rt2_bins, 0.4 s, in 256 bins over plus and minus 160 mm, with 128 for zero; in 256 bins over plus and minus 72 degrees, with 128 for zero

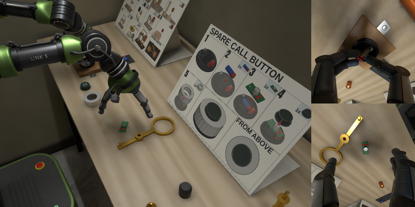R 457 -336 73, -2 2 -100, -75 66 3, 126, tips 0 -75 146, 12 74 147, -12 74 147. L 478 24 31, 0 -8 -100, 85 52 -4, 12, tips 0 14 130, 12 -15 131, -12 -16 131. Base. Camera 202 -907 683, 39 62 -68, 84 -54 0

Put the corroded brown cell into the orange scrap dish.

0 128 128 128 128 128 128 0 128 128 128 128 128 128 128 128 128 128 128 128 128 128 128 243 128 123 128 128 126 128 128 128 128 128 128 128
